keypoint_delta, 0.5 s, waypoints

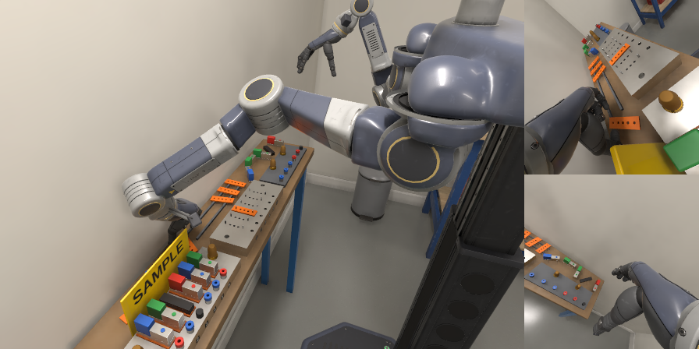R 192 257 1099, 0 100 0, -93 0 36, 96, tips 15 -12 123, 21 106 124, 4 106 125, -13 107 122, -28 104 102. L -190 565 612, -11 99 6, -41 1 -91, 27, tips 16 -18 106, 16 -76 107, 6 -43 74, -10 -41 66, -22 -39 59. Base. Camera 581, 1 52 85, 100 -2 0

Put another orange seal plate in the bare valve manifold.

R501500500 L498532499501500505497500497t500500500i500500500m500500499r500500500l500500500 B500500500
